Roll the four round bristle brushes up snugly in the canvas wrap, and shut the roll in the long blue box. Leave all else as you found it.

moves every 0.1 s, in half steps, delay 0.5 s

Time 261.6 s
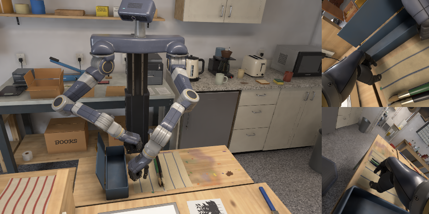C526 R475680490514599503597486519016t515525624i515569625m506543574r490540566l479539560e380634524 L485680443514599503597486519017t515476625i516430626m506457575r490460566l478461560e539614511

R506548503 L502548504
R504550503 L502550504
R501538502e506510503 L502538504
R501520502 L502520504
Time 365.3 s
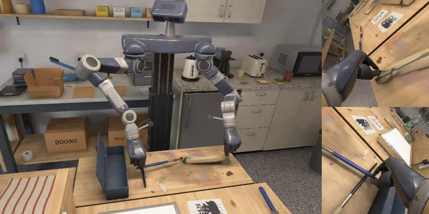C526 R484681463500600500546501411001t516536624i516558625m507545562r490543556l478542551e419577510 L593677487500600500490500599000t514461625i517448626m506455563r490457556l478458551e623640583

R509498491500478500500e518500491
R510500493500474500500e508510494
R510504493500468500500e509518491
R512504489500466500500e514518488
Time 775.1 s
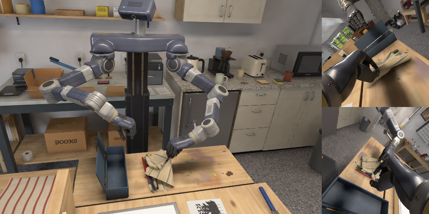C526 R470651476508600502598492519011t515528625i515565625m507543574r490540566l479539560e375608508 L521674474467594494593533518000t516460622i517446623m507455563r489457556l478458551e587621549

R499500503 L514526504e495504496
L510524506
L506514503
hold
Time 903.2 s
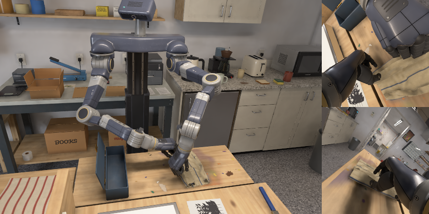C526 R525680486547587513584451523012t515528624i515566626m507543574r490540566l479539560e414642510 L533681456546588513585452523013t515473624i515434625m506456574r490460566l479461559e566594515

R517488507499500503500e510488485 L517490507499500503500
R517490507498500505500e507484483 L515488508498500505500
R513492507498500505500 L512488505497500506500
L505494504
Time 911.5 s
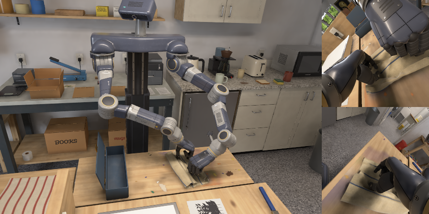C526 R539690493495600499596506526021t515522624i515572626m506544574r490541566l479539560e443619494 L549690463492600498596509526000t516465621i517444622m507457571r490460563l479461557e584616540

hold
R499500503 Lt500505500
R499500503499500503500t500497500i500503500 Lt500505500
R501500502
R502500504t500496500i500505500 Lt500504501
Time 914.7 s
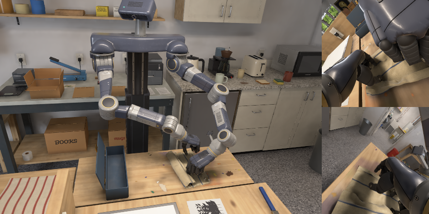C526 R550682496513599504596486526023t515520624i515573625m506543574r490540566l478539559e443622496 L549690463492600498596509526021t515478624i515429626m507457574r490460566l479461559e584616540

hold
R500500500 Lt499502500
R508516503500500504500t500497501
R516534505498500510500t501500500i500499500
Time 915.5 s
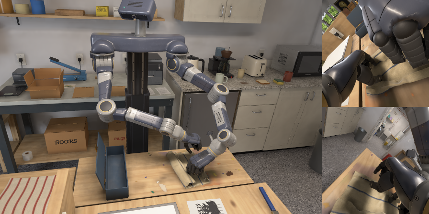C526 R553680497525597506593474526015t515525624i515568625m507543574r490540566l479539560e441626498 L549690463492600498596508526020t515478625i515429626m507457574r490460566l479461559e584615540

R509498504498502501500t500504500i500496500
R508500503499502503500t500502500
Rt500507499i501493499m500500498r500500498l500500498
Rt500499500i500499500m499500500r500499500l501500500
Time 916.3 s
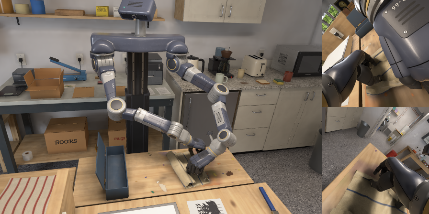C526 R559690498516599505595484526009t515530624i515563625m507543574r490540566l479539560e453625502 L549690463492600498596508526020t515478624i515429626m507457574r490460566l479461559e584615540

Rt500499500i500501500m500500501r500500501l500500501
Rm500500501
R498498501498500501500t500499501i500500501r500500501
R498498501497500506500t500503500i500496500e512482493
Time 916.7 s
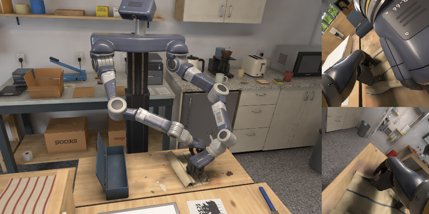C526 R559689498516599505595484525005t515532624i516561625m506543574r490540565l479539559e453625502 L549690463492600498596508526020t515478624i515429626m507457574r490460566l479461559e584615540

R499498503496500514500t500504500i500495500 Lt500502500
R499498503497500511500t499505500i500495500
Rt500504500i501495500
Rt500504500i501495500
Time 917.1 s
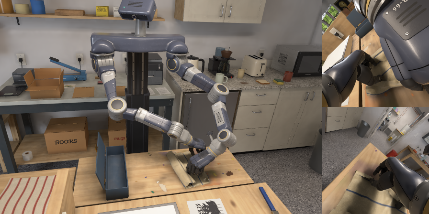C526 R559690498516599505595484525005t515532624i516561625m506543574r490540566l478539560e453625502 L549690463492600498596509526020t515478624i515429626m507457574r490460566l479461559e584615540

R496498502500500500500t500504500i501495499
Rt500504500i501495499
R498498501t500505500i501494498
Rt500506500
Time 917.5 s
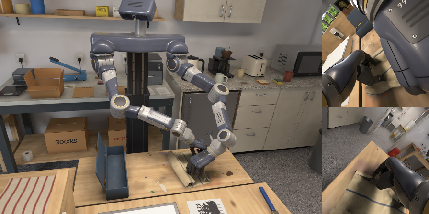C526 R559690498509600502596491526000t515537624i516555626m506543575r490540566l478539560e456621501 L549690463492600498596509526020t515478624i515429626m507457574r490460566l479461559e584615540

Rt500507499
R501494502499500503500t500506498i500495499m500500499l501500499
R505488504498500505500t501510496i501490497m500500497r500500498l501500498
R505486506497500511500t502514495i502486495r500500497l501500497
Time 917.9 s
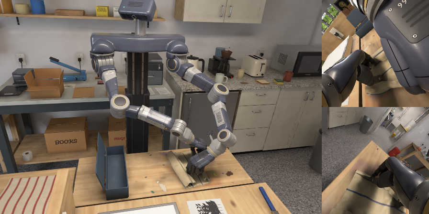C526 R559690498509600502596491526000t515539625i517553626m506543575r490540566l478539560e456621500 L549690463492600498596508526021t515478624i515429626m507457574r490460566l479461559e584615540

R505486504496500514500i502487495m500500497r500500497 Lt499502500
R504488503497500508500m500500497r500500497l501500497
Rt502515495m500500497r500500497
Rm500500497r500500497l501500498
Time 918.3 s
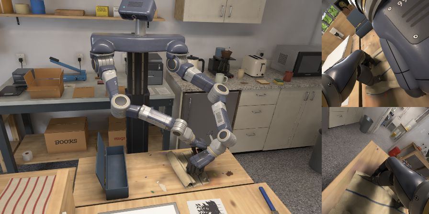C526 R559688498507600502596493526000t514539625i517551626m506543573r490540566l479539559e457620500 L549690463492600498596508526021t515478624i515429626m507457574r490460566l479461559e584615540

R496498500500500500500m500500497r500500497l500500498
Rm500500497l500500498
Rm500500497r500501497l500500498 Lt500502501
Rm500500497l500501498
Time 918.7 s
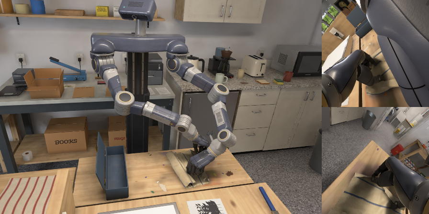C526 R560687498500600500597500526000t514539625i517552626m506543570r490540562l479539556e461617501 L549690463492600498596509526020t515478624i515429626m507457574r490460566l479461559e584616540

hold
Rm500501498r499501498l500501499
Rl500501499
Rr499501499
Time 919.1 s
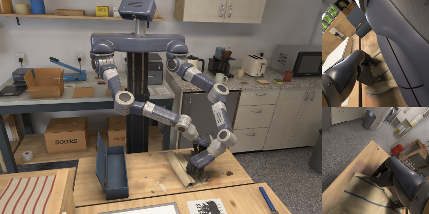C526 R560687498500600500597500526000t514539625i517552626m506544566r491540559l479539554e461617501 L549690463492600498596509526021t515478624i515429626m507457574r490460566l479461559e584616540

Rm500501499r500502499l500501499
hold
hold
Lt499502500
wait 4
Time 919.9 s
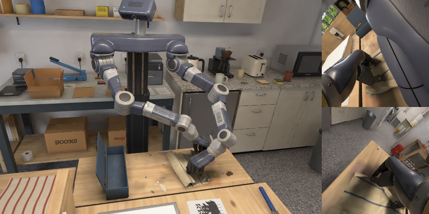C526 R560687498500600500597500526000t514539625i517552626m506545562r490543556l478542551e461617501 L549690463492600498596509526020t515478625i515429626m507457574r490460566l479461559e584615540

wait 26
Lt500502501
hold
hold
hold
hold
hold
Lt500502500
hold
hold
Lt499502500
hold
hold
Lt499503500
hold
hold
hold
hold
hold
hold
hold
hold
hold
Lt500502500
hold
hold
hold
Lt499502500
hold
hold
hold
hold
hold
hold
Lt500502501
hold
hold
hold
hold
hold
hold
hold
L502494504
L507488505t499502500
L509476504499500498500t499500500
L509470504502500495500t500499500e511476499
L511474503503500485500e511464490
L513480500507500474500i500499500
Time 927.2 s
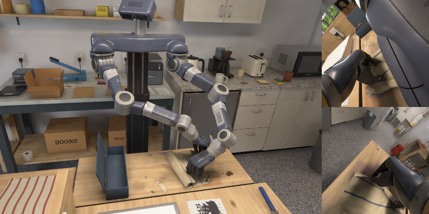C526 R560687498500600500597500526000t514539625i517552626m506545562r490543556l478542551e461617501 L549690463492600498596509526020t515478624i515429626m507457574r490460566l479461559e584615540

L515484499508500469500
L515488499508500469500
L515490499508500469500
L515490499508500469500
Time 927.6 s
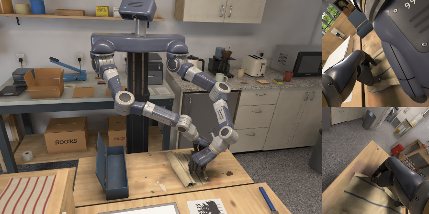C526 R560687498500600500597500526000t514539625i517552626m506545562r490543556l478542551e461617501 L552685464495600499596505526022t514479625i515429626m507457574r490460566l479461559e587610540

L507494501506500481500
hold
hold
hold
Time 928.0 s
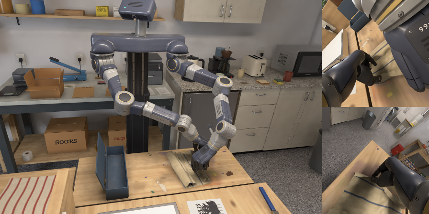C526 R560687498500600500597500526000t514539625i517552626m506545562r490543556l478542551e461617501 L556683464515599504595485526022t515479625i515428626m507457574r490459566l479461559e587604537

L498498501499500498500
hold
hold
hold
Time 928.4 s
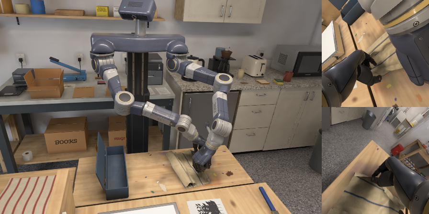C526 R560687498500600500597500526000t514539625i517552626m506545562r490543556l478542551e461617501 L559682464529595508592470525022t515479625i515428626m507457574r490459566l479461559e586599533

hold
hold
hold
hold
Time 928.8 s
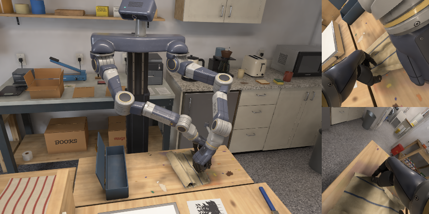C526 R560687498500600500597500526000t514539625i517552626m506545562r490543556l478542551e461617501 L559682463529595508592470525022t515479625i515428626m507457574r490459566l479461559e586599533

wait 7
L501510502e494500492
L504522503e492508493
L505526502501500497500
L505524502
L509516504
L514504506498500501500t500497499i500503499
L518498509497500504500t501498500i500502500
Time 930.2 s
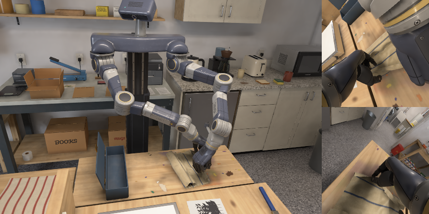C526 R560687498500600500597500526000t514539625i517552626m506545562r490543556l478542551e461617501 L560683463529595508592470525022t515479625i515428626m507457574r490459566l479461559e585599533

L515498508498500505500t501495500i500504500
L513498507498500513500t501494499i501506499
L512496505494500519500t500497500i500504500
L513494507492500524500i500502500
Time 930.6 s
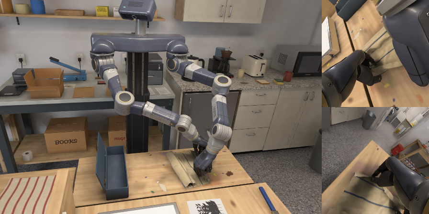C526 R560687498500600500597500526000t514539625i517552626m506545562r490543556l478542551e461617501 L562688464530595509592469525022t515479625i515428626m507457574r490459566l479461559e584601532

L510494506492500527500t500492498i500509498m500500499r500500499l500500499
L506496503494500519500t500498500i500503500m499500500r500501500l501500500
L499498503t500493498i500507498m500500499r500500499
Lt501486496i502513496m500500497r500500497l500499498
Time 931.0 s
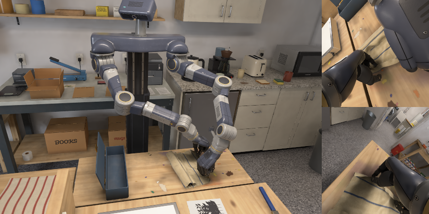C526 R560687498500600500597500526000t514539625i517552626m506545562r490543556l478542551e461617501 L566688465523597506594476525013t516473624i516433625m507457574r490459566l479461559e587605537

Lt500499500i500502500m500500501r500499500l500500501
Lt500495499i501505499m500500499r500500499l500500499
Lt499510503i498489503m500500502r500500502l500500501
Ll500500501
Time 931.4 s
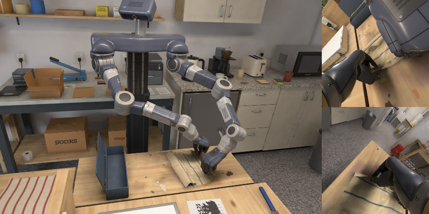C526 R560687498500600500597500526000t514539625i517552626m506545562r490543556l478542551e461617501 L567687465508600502596492526006t516468623i516439624m507457574r490460565l479461559e587609540

hold
hold
Li500499500
hold
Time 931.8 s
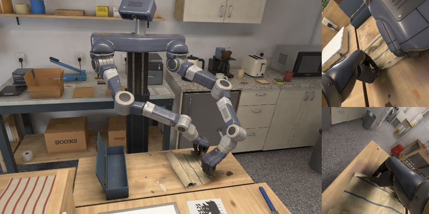C526 R560687498500600500597500526000t514539625i517552626m506545562r490543556l478542551e461617501 L567687465508600502596492526000t516463622i517445623m506457573r490460565l479461559e587609540

hold
hold
hold
hold
hold
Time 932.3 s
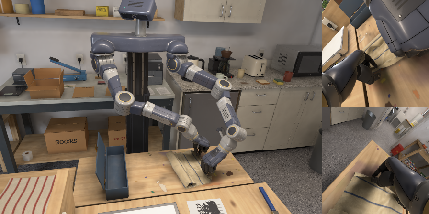C526 R560687498500600500597500526000t514539625i517552626m506545562r490543556l478542551e461617501 L567687465508600502596492526009t515471624i515436625m507457574r490460566l478461560e587609540

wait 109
L494502501t500497500i500502500
L491506500502500499500t500495500i500504500
L491504500
Lt500496500i500504500
Lt500496500i501504500
Lt500496500i501504500
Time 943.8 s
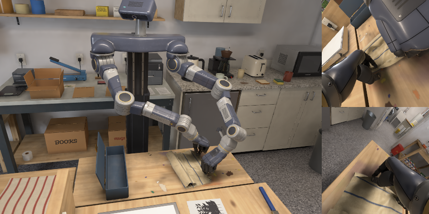C526 R560687498500600500597500526000t514539625i517552626m506545562r490543556l478542551e461617501 L567688465508600502596492526009t515471624i515436625m507457574r490460566l478461560e587609540

Lt500496500i501504500
Lt500496500i500504500
Lt500496500i500504500
Lt500496500i500505500
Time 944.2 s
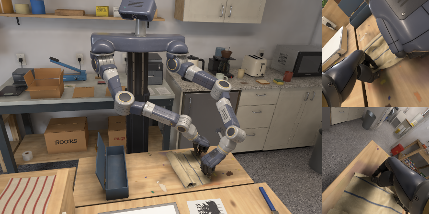C526 R560687498500600500597500526000t514539625i517552626m506545562r490543556l478542551e461617501 L566689465508600503596492526002t515465624i516441625m507457574r490460566l478461560e587609539

Lt500495500i501505499
L496498502t500493500i501506499
Li501507498
Lt501494498i501506499
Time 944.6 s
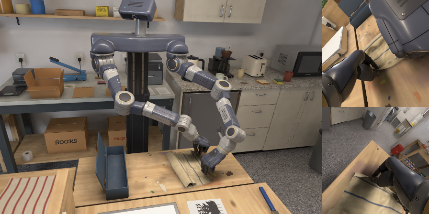C526 R560687498500600500597500526000t514539625i517552626m506545562r490543556l478542551e461617501 L566689465508600503596492526000t515461624i517445625m507457574r490460566l478461560e587609539

Lt501488496i502513496m500500498r500500498l500500498
Lt501483494i503517494m500500497r500500497l501500497
Lt501482494m500500497
Lm500500497r500500497l501499497
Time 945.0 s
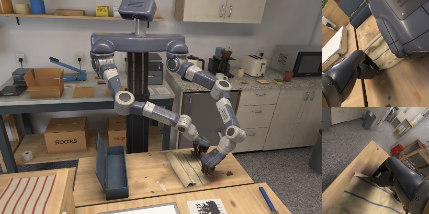C526 R560687498500600500597500526000t514539625i517552626m506545562r490543556l478542551e461617501 L566689465508600503596492526000t515460626i516446626m507457574r490460566l478461560e587609539

R496496502 L502492504499500503500m500500497r500500497
R494490501 L507484505497500508500m500500497l500500498
R493486499 L510478506497500511500m500500497r500500497l500500498e505496504
R491484500 L509478504497500511500m500500497l500500498e504494503
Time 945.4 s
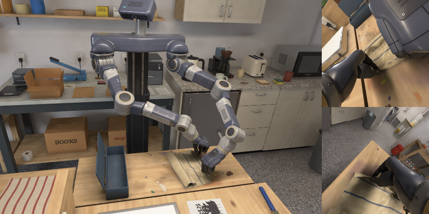C526 R560687498500600500597500526000t514539625i517552626m506545562r490543556l478542551e461617501 L566689465508600503596492526000t515460626i517448626m507457572r490460564l478461558e586609539

R490482503 L506478503m500500497r500499497l500499498
R489478501 L502476504499500503500m500500497l500499498
R491482500 L499480503r500499498l500499498
Lm500499498
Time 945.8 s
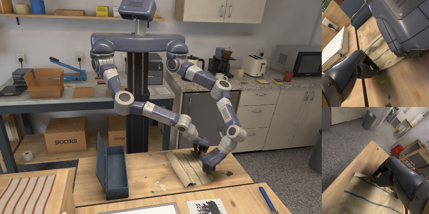C526 R560686498500600500597500526000t514539625i517552626m506545562r490543556l478542551e461616500 L567687465505600502596495526000t513461626i518449626m507456569r490460561l479460555e587610540

L496498502r499499499l500499499
hold
Lr499499499
Lr500499499
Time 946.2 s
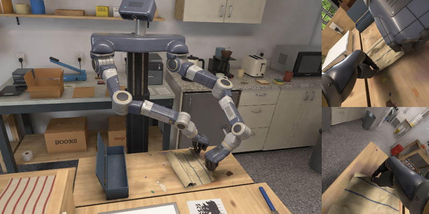C526 R558682498500600500597500526000t514539625i517552626m506545562r490543556l478542551e458615498 L569682465500600500597500526000t513461626i518449626m507456564r490459558l478459552e589608541

hold
hold
Lr500499500
hold
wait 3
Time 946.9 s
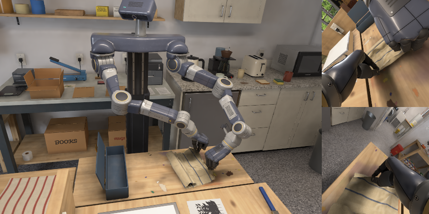C526 R558681498500600500597500526000t514539625i517552626m506545562r490543556l478542551e458615498 L568682465500600500597500526000t513461626i518449626m507455563r490457556l478458551e589608541

hold
hold
hold
hold
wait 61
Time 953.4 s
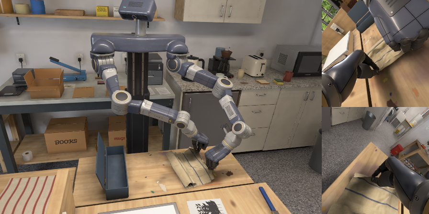C526 R558681498500600500597500526000t514539625i517552626m506545562r490543556l478542551e458615498 L568682465500600500597500526000t512460626i518450625m507455563r490457556l478458551e589608541

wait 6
R483470498 L486468499
R465444494e466474470 L470438495
R451436489e453468466 L457430491
R444440489 L446438488
R438450485 L438448485e496472484
R434458483 L433458484e492476480
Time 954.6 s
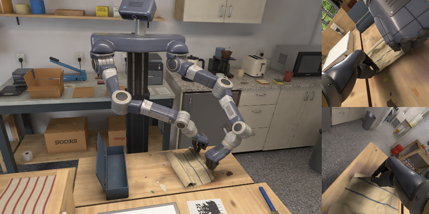C526 R558681498500600500597500526000t514539625i517552626m506545562r490543556l478542551e458615498 L568681465500600500597500526000t510460625i518451625m507455563r490457556l478458551e589608541

R430470483 L430470483e485482472
R428480484 L425480483
R425494483503500496500 L423492482502500495500
R424504481503500489500e417526505 L422502480502500487500
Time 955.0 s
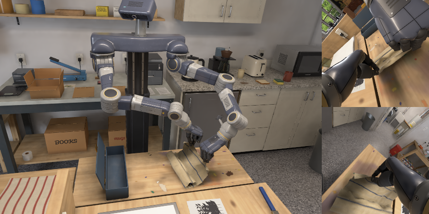C526 R547668495501600500597499526000t514539625i517552626m506545562r490543556l478542551e447609491 L559667463500600500597500526000t510460625i518451625m507455563r490457556l478458551e591601541

R427516482503500485500e415536515 L425514483503500485500
R433524484505500484500e421544526 L431524484503500485500
R441532486507498483500 L441532486504500482500
R449538489505498484500 L449538489504500482500
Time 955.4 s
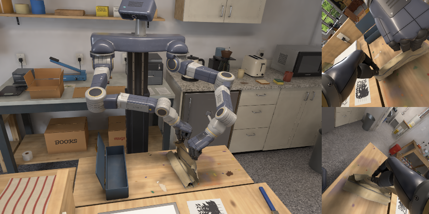C526 R533662491501600500597499526000t514539625i517552626m506545562r490543556l478542551e432607487 L543662459500600501597500526000t510460625i518451625m507455563r490457556l478458551e588597536

R457540491505500484500 L457540491502500483500e449500459
R465540494504500482500 L464540492502500483500e445500461
R472542494503500485500 L472540494503500485500
R479544495504500486500 L478544498504500486500
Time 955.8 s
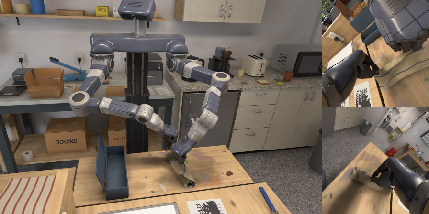C526 R518666487513599503596487526000t514539625i517551626m506545562r490543556l478542551e414615491 L528666454512599504596488526000t510460625i518451625m507455563r490457556l478458551e580595526

R487544498503500489500 L487544500502500487500
R493538499503500492500 L494536501502500490500
R496530502e505516509 L496530502
R497522504 L499522503
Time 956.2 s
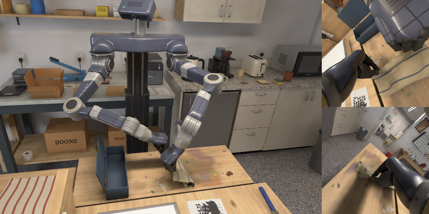C526 R510675485526596507593473525000t514539625i517551626m506545562r490543556l478542551e403627501 L520675452525597507593474525000t510460625i518450625m507455563r490457556l478458551e569595517

R499512503 L499512503
hold
hold
hold
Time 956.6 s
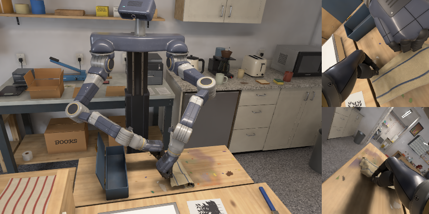C526 R507685484533594509591466525000t514539625i517551626m506545562r490543556l478542551e402636509 L517685452533594510591466524000t510460625i518450625m507455563r490457556l478458551e560599513

hold
hold
L504498503
hold
hold
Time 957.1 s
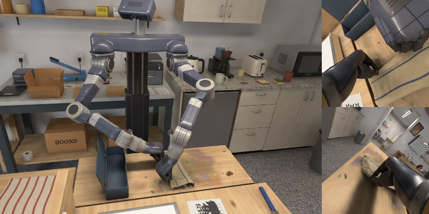C526 R507686484533594509591466525000t514539625i517551626m506545562r490543556l478542551e402636509 L517686452533594509591466524000t510460625i518450625m507455563r490457556l478458551e560601513

hold
hold
hold
hold
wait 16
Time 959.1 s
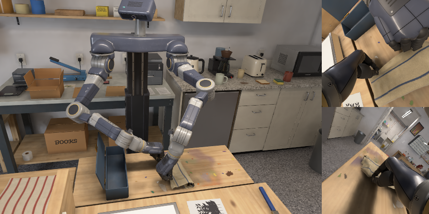C526 R507686484533594509591466525000t514539625i517551626m506545562r490543556l478542551e402636509 L518686452533594509591466524000t510460625i518450625m507455563r490457556l478458551e560601513

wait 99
R502506504 L502506504
R504512503 L505512504e494502497
R506512503 L505512504e495502498
R504508503 L504508503
R499502503497500508500t501509496i501493497m500499503r500499502l500499501 L499502503497500508500t506489497i500507497m500500502r500501502l501501501
R496496502496500514500t501499498i500503499m500499506r500499503l501498506 L496496502496500514500t506500499i499496500m500501507r500501503l501501503
